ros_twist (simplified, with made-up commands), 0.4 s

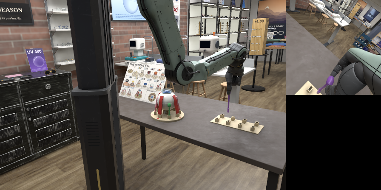R 525 370 978, -5 3 -100, 48 88 0, 15, tips 19 31 148, 21 77 150, 8 54 76, -13 51 67. Base. Camera 89 -781 1314, -4 96 -29, 100 3 -4

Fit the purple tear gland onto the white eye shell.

twist: {linear: {x: -0.112, y: 0.105, z: 0.018}, angular: {x: -0.01, y: 0.00, z: 0.70}}
gripper: {position: 0.000}
thumb: {thumb_x: 0.000, thumb_y: 0.000, thumb_z: 0.000}
index: {index_x: 0.000, index_y: 0.000, index_z: 0.000}
middle: {middle_x: 0.000, middle_y: 0.000, middle_z: 0.000}
ring: {ring_x: 0.000, ring_y: 0.000, ring_z: 0.000}
cmd_vel: {linear: {x: 0.000, y: 0.000}, angular: {z: 0.000}}
